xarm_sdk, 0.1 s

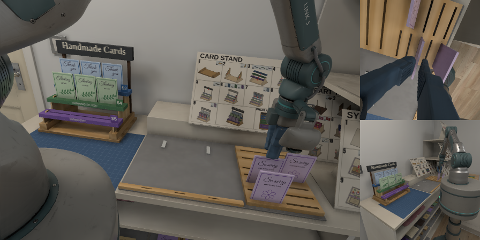R 180 -592 152, 6 -3 -100, -93 36 -7, 11. Base. Camera -216 -193 478, 86 -25 -45, -24 -97 8
arm.set_servo_cartesian([180.0, -592.2, 151.6, -176.0, -0.3, -111.2])
arm.set_gripper_position(102)
base.move(0.0, 0.0, 0.0)

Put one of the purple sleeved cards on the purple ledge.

arm.set_servo_cartesian([180.1, -592.7, 147.8, -176.0, -0.3, -111.2])
base.move(0.0, -0.1, 0.0)
